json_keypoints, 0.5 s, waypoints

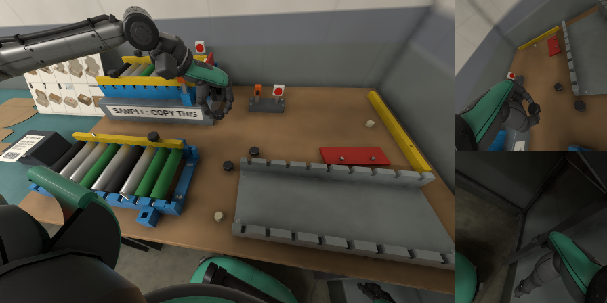R 224 -289 603, 0 0 -100, 100 0 0, 96, tips 15 -12 123, 21 106 124, 4 106 125, -13 107 122, -28 104 102. L 452 214 981, 1 0 -100, -70 71 -1, 13, tips 15 -28 124, 15 -67 125, 6 -45 62, -10 -42 56, -22 -42 51. Base. Head 24 42. Camera 149 34 1246, 55 30 -78, 40 -91 -7
{"right": {"points": [224.3, -289.0, 722.7, 166.3, -289.0, 602.7, 282.3, -288.9, 602.7], "thumb": [15.0, -12.0, 123.1], "index": [21.1, 105.7, 124.2], "middle": [4.0, 106.2, 125.3], "ring": [-12.5, 106.7, 121.6], "little": [-28.1, 104.4, 102.2]}, "left": {"points": [450.5, 214.4, 1101.2, 440.2, 226.1, 981.0, 463.3, 202.8, 981.3], "thumb": [15.4, -28.4, 124.1], "index": [15.4, -67.0, 124.9], "middle": [6.1, -45.4, 62.4], "ring": [-10.0, -42.0, 56.1], "little": [-21.8, -42.1, 50.6]}, "base": [0.0, 0.0, 0.000], "head": [0.419, 0.732]}

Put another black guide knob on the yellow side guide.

{"right": {"points": [224.6, -289.0, 722.7, 166.5, -289.0, 602.7, 282.5, -289.0, 602.7], "thumb": [14.9, -11.9, 123.1], "index": [21.1, 105.6, 124.3], "middle": [3.9, 106.2, 125.3], "ring": [-12.6, 106.7, 121.6]}, "left": {"points": [373.2, 393.4, 1106.5, 365.1, 398.9, 986.5, 382.5, 389.0, 986.5], "thumb": [16.6, -44.4, 119.0], "index": [17.7, -50.5, 120.1], "middle": [6.1, -44.6, 62.9], "ring": [-10.5, -41.5, 56.8], "little": [-21.4, -42.1, 50.5]}, "base": [0.2, 0.0, 0.000], "head": [0.417, 0.731]}
